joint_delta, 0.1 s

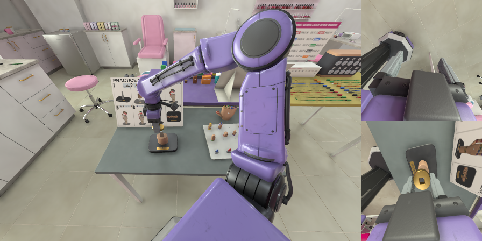R joints 156 22 16 108 -13 -67 -6, 479 -237 153, 0 1 -100, 76 -65 0, 42. L joints 122 113 80 132 34 148 -122, 298 440 158, 0 0 -100, 99 12 0, 94. Torso joints 630. Head -42 45. Camera 110 -54 588, 53 -47 -71, -67 -74 0

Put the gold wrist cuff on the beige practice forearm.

R503511488512484506484490 L500500500500500499500500
